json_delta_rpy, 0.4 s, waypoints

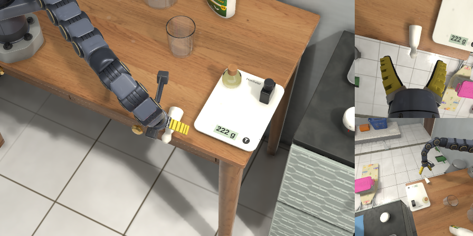R 464 307 91, -33 25 -91, 60 80 0, 75. Camera 1203 147 1288, -52 14 -84, 30 95 -3

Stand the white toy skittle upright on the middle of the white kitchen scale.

{"arm": {"position": {"x": -9.1, "y": 8.3, "z": -46.8}, "rotation": {"roll": 0.0, "pitch": 0.1, "yaw": -0.1}, "grip": 0.71}}
